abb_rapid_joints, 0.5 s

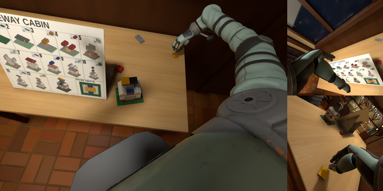R joints 44 72 -37 50 151 -96 -72, 493 -510 757, 0 0 -100, 24 97 0, 4, tips 13 31 104, 18 47 105, 3 48 105. L joints 151 49 -94 100 132 -95 109, 468 2 1178, 0 0 -100, -100 0 0, 81, tips 13 10 103, 18 -89 104, 3 -90 105. Torso joints 175. Base. Head -30 55. Camera 162 -39 1268, 31 -29 -91, -49 -87 11
T_ROB_R: MoveAbsJ [43.8,71.8,-37.5,49.9,150.5,-96.3,-72.0], vmax, fine, tool0;
T_ROB_R: g_MoveTo 3.6;
T_ROB_R: Set_thumb [12.8,31.4,104.3];
T_ROB_R: Set_index [18.1,47.5,105.3];
T_ROB_R: Set_middle [3.4,47.7,105.4];
T_ROB_L: MoveAbsJ [150.6,49.5,-94.0,99.6,131.6,-95.5,108.7], vmax, fine, tool0;
T_ROB_L: g_MoveTo 80.6;
T_ROB_L: Set_thumb [12.7,10.3,103.3];
T_ROB_L: Set_index [17.8,-89.0,104.3];
T_ROB_L: Set_middle [3.4,-89.5,105.2];
Set_torso [175.4];
Set_base [0.0,0.0,0.0];
Set_head [-30.0,55.0];

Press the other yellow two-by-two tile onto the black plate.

T_ROB_R: MoveAbsJ [46.9,67.2,-36.9,39.1,148.8,-100.2,-75.4], vmax, fine, tool0;
T_ROB_R: g_MoveTo 3.2;
T_ROB_R: Set_thumb [12.9,31.4,104.7];
T_ROB_R: Set_middle [3.4,47.2,105.7];
Set_base [0.0,-0.1,0.0];
Set_head [-29.9,54.9];
